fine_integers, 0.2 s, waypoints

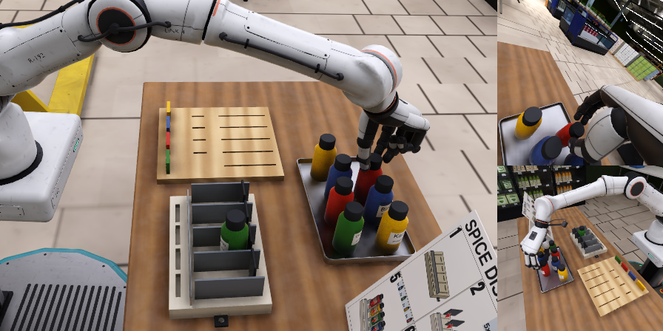R 854 8 955, 0 0 -100, 75 66 0, 40, tips 21 36 176, 33 97 178, 9 97 178, -14 57 94, -31 56 84. Base. Camera 534 -839 1644, 5 76 -65, 100 -1 6
85389,807,95549,-12987,-28565,19,4016,2116,3571,17622,3330,9716,17802,894,9717,17787,-1392,5731,9351,-3054,5563,8417,0,0,0

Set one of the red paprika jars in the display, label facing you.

85398,819,95602,-12988,-28579,10,3852,2109,3772,17623,3329,9467,17801,893,9460,17785,-1391,5730,9358,-3035,5565,8426,1,1,-1
